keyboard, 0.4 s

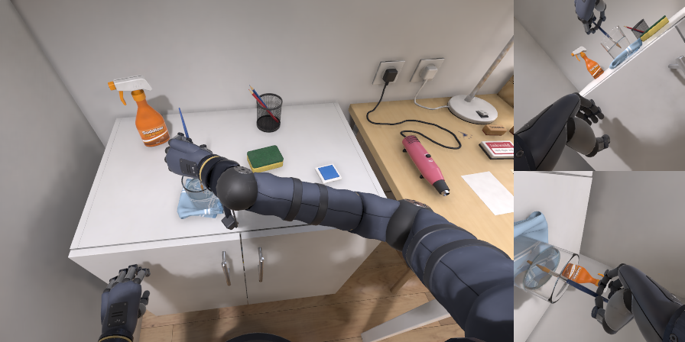R -153 425 422, -9 31 95, -100 -3 -9, 0, tips 18 37 106, 21 54 108, 7 45 63, -10 43 56, -22 42 51. L -267 649 180, -9 83 55, 14 56 -82, 31, tips 15 -24 124, 21 -70 125, 4 -70 125, -13 -70 121, -28 -72 109. Camera 1344, 0 77 63, 100 0 0

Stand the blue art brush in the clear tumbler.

R> f15 thumb 1 0 0 index 0 -1 -1
